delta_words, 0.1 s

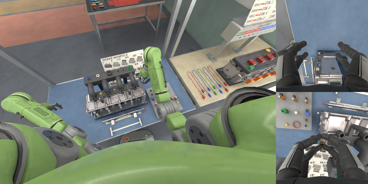R 49 631 415, -11 99 0, -89 -10 -44, 0, tips 18 -7 146, 18 6 146, -18 9 147, -18 -7 146. L -554 680 162, 1 100 0, -32 0 95, 84, tips 18 50 146, 18 -50 147, -18 -50 147, -18 50 147. Base. Camera 917, 0 89 45, 100 0 0

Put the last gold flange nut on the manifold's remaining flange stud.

R left 53 up 35 near 14 tipnear 1 cw 14 tipleft 1t500503499i500496498m500495498r500505498 L right 0 tipaway 0 open 1t500500500i500500500m500500500r500500500 B500500500
